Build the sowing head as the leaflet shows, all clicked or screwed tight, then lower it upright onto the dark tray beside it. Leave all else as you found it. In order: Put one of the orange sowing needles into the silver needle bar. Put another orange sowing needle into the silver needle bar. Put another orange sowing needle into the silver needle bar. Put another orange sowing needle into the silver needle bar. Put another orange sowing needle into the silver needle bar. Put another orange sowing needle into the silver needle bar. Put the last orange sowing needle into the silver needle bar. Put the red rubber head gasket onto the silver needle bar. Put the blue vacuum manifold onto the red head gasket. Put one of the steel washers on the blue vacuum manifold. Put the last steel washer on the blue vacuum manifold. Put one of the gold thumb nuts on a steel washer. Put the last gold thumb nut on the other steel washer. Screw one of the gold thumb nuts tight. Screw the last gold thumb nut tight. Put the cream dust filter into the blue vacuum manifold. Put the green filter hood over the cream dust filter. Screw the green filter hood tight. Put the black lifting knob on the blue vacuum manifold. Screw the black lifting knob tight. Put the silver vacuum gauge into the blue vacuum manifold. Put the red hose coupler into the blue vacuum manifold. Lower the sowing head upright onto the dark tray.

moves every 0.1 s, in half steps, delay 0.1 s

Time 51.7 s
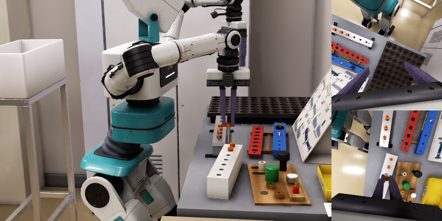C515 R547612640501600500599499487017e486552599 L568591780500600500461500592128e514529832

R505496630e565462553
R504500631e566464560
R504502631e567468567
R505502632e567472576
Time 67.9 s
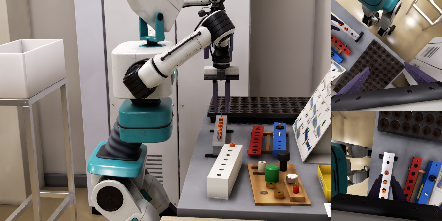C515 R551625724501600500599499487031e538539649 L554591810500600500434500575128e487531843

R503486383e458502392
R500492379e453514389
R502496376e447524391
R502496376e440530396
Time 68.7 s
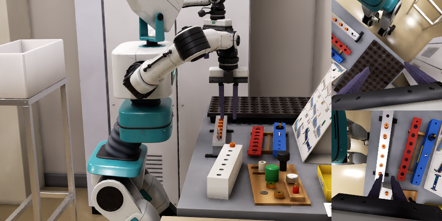C515 R552621672501600501599500487031e511551604 L554591810500600500434500575128e487531842

R502516403497500501500e445548450
R501534427e461542467
R501540458
R501536485
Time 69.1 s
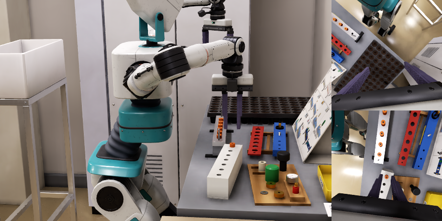C515 R552625653500600501599500487031e502560596 L554591810500600500434500575128e487531842

R500520496
R501506498
hold
hold
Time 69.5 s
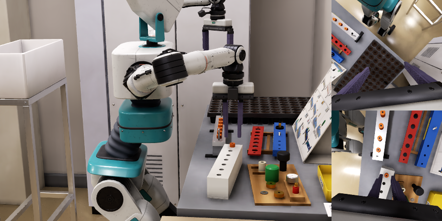C515 R552629652500600500599500487031e502561595 L554591810500600500434500575128e487531842

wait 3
R499518502
R499534502
R500538500
R500530500
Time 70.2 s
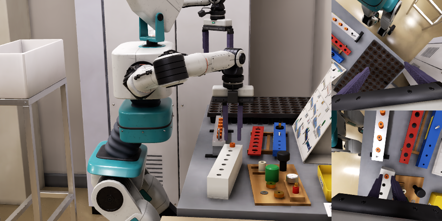C515 R552633652500600500599500487031e503563595 L554591810500600500434500575128e487531842

R500516500
R500506500
hold
R500500500500500500470
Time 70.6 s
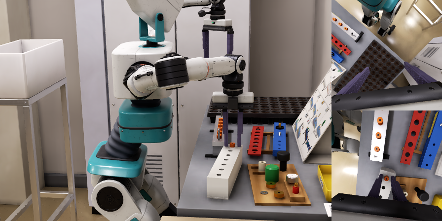C515 R552637652500600500599500487031e503564595 L554591810500600500434500575128e487531842

hold
hold
hold
hold
hold
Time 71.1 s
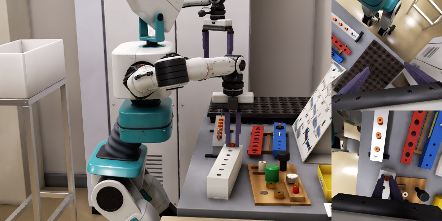C515 R552637652500600500599500487017e503564595 L554591810500600500434500575128e487531842

hold
hold
R500482500
R500460500
R500426500e493472505
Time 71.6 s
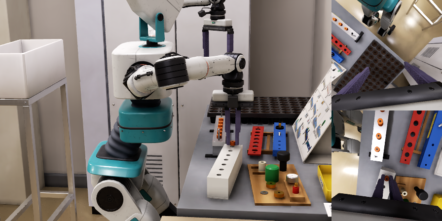C515 R552632652500600500599500487017e503563595 L554591810500600500434500575128e487531842

R500402504e495460511
R499404529e512452521
R499424555e530446535
R500456589e550440552
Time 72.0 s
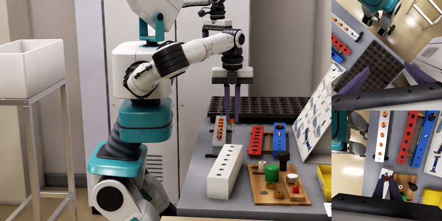C515 R552613658501600500599499487017e505553600 L554591810500600500434500575128e487531842

R501484619e564438568
R502498631e572444580
R501502632e568452588
R499502631e564458597
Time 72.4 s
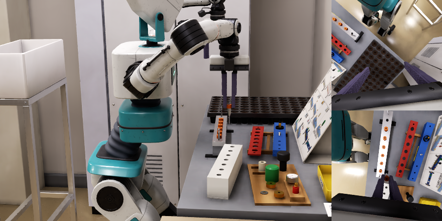C515 R552611685500600498599500487017e520540618 L554591810500600500434500575128e487531842

R501502632e557466605
R501502632e550474610
R501502632e544480614
R502500635e538488617
